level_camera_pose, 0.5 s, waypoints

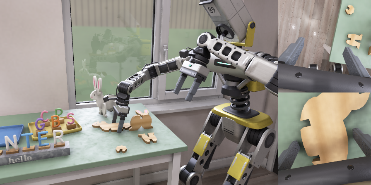R -107 492 1057, -21 97 -8, -33 0 94, 110. L 168 232 787, -39 91 -13, -32 -1 95, 80. Base. Camera 1267, 1 28 96, 100 -2 0
R473623514479597492467500594110 L542558447461591487468499595080 B500500500

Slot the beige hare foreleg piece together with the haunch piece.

R473621514479597492467500594071
